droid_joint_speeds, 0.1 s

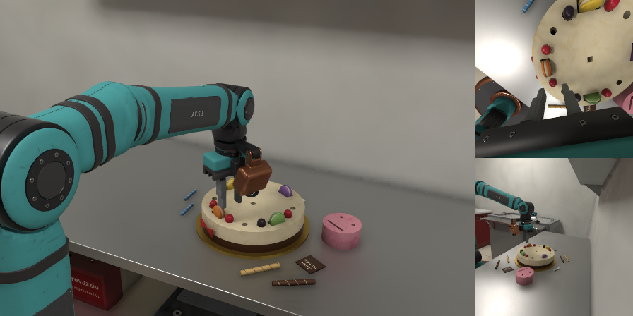R joints 3 -3 108 0 75 120, 619 -29 918, 1 0 -100, 84 -54 1, 32. Camera -293 -430 1489, 83 35 -43, 39 -92 1

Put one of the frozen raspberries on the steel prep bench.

[0.00, -0.01, 0.01, 0.00, 0.00, 0.00, 0.71]
